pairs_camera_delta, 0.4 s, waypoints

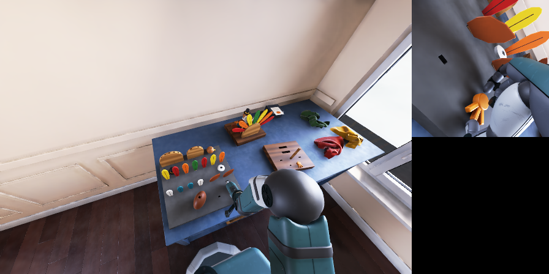R 157 327 808, 23 55 80, -34 -73 60, 31, tips 15 15 108, 16 79 109, 6 43 74. Base. Head 70 50. Camera 855, 0 -64 -77

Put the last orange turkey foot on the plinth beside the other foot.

position x=+0 y=+4 z=+2 rotation rx=-0.4 ry=+0.0 rz=-0.2 grip=-7 thumb thumb_x=+1 thumb_y=+5 thumb_z=-1 index index_x=+1 index_y=-5 index_z=-1 middle middle_x=+0 middle_y=+0 middle_z=+0 | base forward=+0 left=+0 turn_left=+0.0
